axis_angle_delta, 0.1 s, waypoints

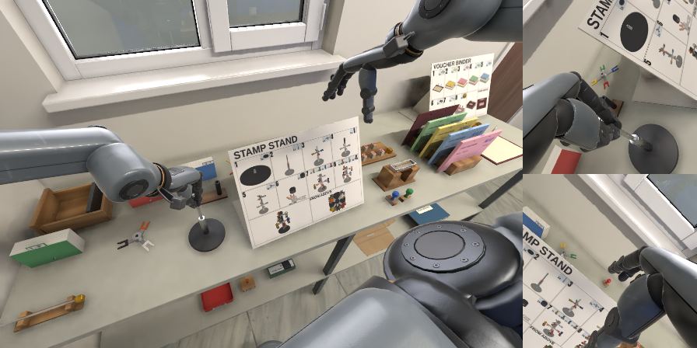R 420 -435 378, 0 0 -100, 100 0 0, 96, tips 17 -13 122, 29 106 124, 6 107 125, -18 107 121. L 493 -58 179, 0 0 -100, -65 76 1, 0, tips 17 -43 123, 24 -50 125, 6 -54 123, -14 -42 57. Base. Camera 120 -39 621, 61 -35 -72, -49 -87 0

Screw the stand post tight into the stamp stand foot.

right position: 0.1 -0.1 -0.1
left position: -0.1 0.0 0.0; gripper: 2.6; thumb: 0.0 1.8 0.1; index: 0.2 -1.9 0.1; middle: 0.0 -1.6 0.2; ring: 0.0 0.2 0.8
